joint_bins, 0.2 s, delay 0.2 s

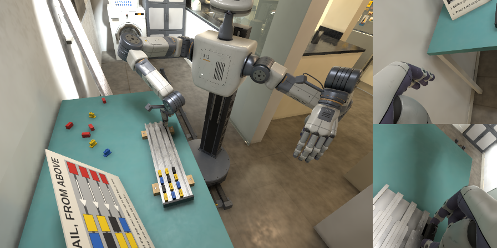R joints 102 15 -116 101 -64 98 28, 407 -99 40, 0 0 -100, -63 -78 0, 11, tips 16 28 124, 15 63 125, 7 45 63, -10 43 56, -22 42 51. L joints -9 75 48 119 81 -95 18, 405 464 241, 0 0 -100, -100 0 0, 96, tips 15 12 123, 21 -106 124, 4 -106 125, -13 -107 122, -28 -104 102. Torso joints 654. Base. Camera 973 348 663, -66 -37 -66, -54 84 7

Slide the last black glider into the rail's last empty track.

128 126 129 125 129 129 128 36 128 120 130 127 136 130 128 128 128 128 128 128 128 128 128 128 128 128 128 128 128 128 255 128 128 128 128 128 128 128 128 128 128 128 128 128 128 128 128 128 128 128
